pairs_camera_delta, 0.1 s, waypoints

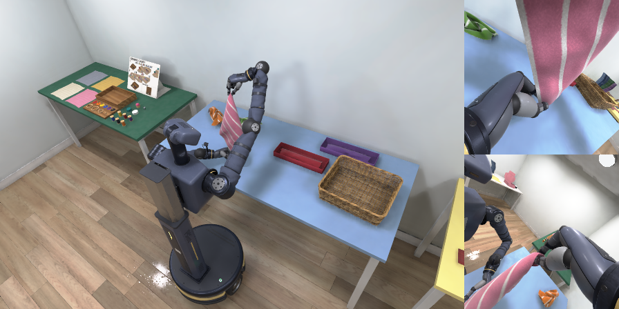R -10 -335 1551, -33 66 68, -94 -31 -15, 0, tips 14 38 126, 16 53 126, 6 45 63, -11 43 56, -22 42 51. L 16 24 1797, 81 52 -27, -58 61 -54, 0, tips 15 -40 125, 16 -53 126, 7 -45 63, -10 -43 56, -22 -42 51. Base. Camera 1336, -10 -72 -69

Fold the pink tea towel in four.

R: position x=-3 y=+1 z=-3 rotation rx=+0.2 ry=+0.0 rz=-0.2 thumb thumb_x=+1 thumb_y=+16 thumb_z=-5 index index_x=+2 index_y=-15 index_z=-5 middle middle_x=+0 middle_y=-1 middle_z=+1 ring ring_x=+0 ring_y=+0 ring_z=+0 little little_x=+1 little_y=-1 little_z=+0 | L: position x=-2 y=+0 z=-2 rotation rx=-0.1 ry=+0.1 rz=+0.0 thumb thumb_x=+1 thumb_y=-13 thumb_z=-5 index index_x=+2 index_y=+13 index_z=-5 middle middle_x=+0 middle_y=+0 middle_z=+0 ring ring_x=+0 ring_y=+0 ring_z=+0 little little_x=+0 little_y=+0 little_z=+0 | base forward=+0 left=+0 turn_left=+0.0
